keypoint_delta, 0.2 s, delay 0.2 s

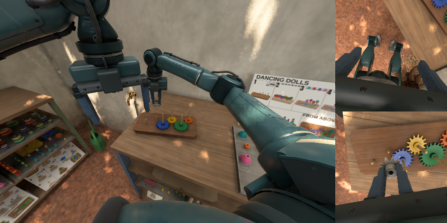R -57 315 484, 0 100 0, 100 0 1, 21. L -112 174 217, 0 100 0, 92 0 39, 110. Base. Camera 485, 0 62 78, 100 0 0

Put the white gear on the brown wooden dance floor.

R492526503506500500495500501 L500500500
